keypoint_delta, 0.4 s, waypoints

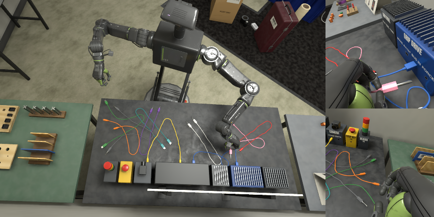R -289 1028 616, 35 93 -14, -35 -1 -94, 4, tips 17 33 106, 18 61 108, 6 44 74, -10 40 66, -21 39 59. L 506 1188 235, -2 93 -38, -100 -1 2, 0, tips 17 -37 106, 19 -53 108, 7 -45 62, -10 -43 56, -22 -42 51. Base. Camera 1258, 5 92 40, 100 -6 0

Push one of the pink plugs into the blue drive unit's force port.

R500500500500500500500500500t500500500i500500500m500500500r500500500l500500500 L491522477503500498512500502t501493497i501506497m500500500r500500500l500500500 B500500500
